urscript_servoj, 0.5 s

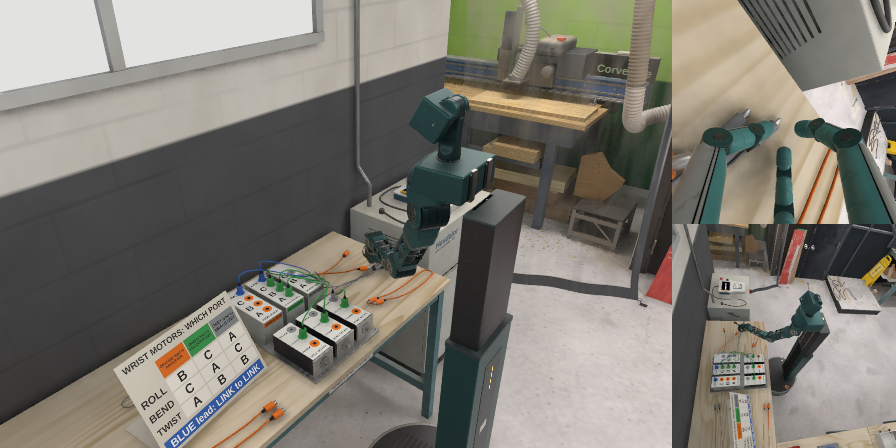R joints 35 25 62 -4 -47 115, 470 -396 33, -13 -68 -72, -92 -18 34, 29, tips 0 -22 152, 20 11 152, -20 11 153. Torso joints 752. Base. Camera -559 1183 1252, 56 -67 -48, -78 -63 -2
servoj([0.6136, 0.4353, 1.0816, -0.0716, -0.8264, 1.9985])
rq_move(205)
set_thumb([0.000, -0.022, 0.152])
set_index([0.020, 0.011, 0.152])
set_middle([-0.020, 0.011, 0.153])
set_torso([0.752])
set_base([0.000, 0.000, 0.0000])

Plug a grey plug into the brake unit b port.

servoj([0.6244, 0.3976, 1.1447, -0.0621, -0.8520, 1.9830])
set_thumb([0.000, -0.023, 0.152])
set_middle([-0.020, 0.012, 0.152])
